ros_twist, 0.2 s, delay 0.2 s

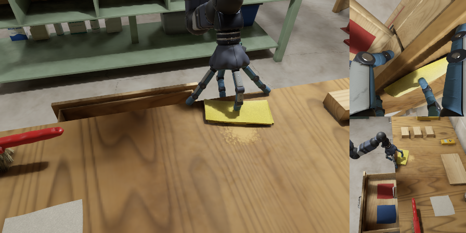R 405 -170 881, 38 -16 -91, 84 -35 41, 81, tips 0 -49 147, 111 0 132, 0 49 146, -112 0 131. Base. Camera 755 -596 1355, -58 40 -71, 57 82 -1

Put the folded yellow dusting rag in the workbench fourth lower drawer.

twist: {linear: {x: -0.010, y: 0.002, z: -0.004}, angular: {x: -0.01, y: -0.02, z: 0.00}}
gripper: {position: 0.078}
thumb: {thumb_x: 0.000, thumb_y: 0.019, thumb_z: -0.003}
index: {index_x: -0.002, index_y: 0.000, index_z: 0.007}
middle: {middle_x: -0.001, middle_y: -0.021, middle_z: -0.004}
ring: {ring_x: 0.004, ring_y: 0.000, ring_z: 0.005}
cmd_vel: {linear: {x: 0.000, y: 0.000}, angular: {z: 0.00}}
